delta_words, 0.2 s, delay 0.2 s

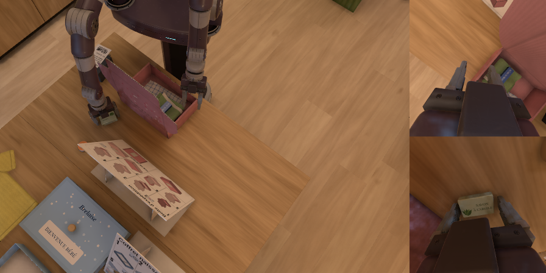R -392 1340 613, 2 100 -4, -90 0 -44, 88. L -9 1165 598, -7 87 -49, -99 0 15, 50. Base. Camera 1355, 3 93 37, 100 -4 0

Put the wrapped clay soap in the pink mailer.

R right 0 close 5 L right 0 B500500500
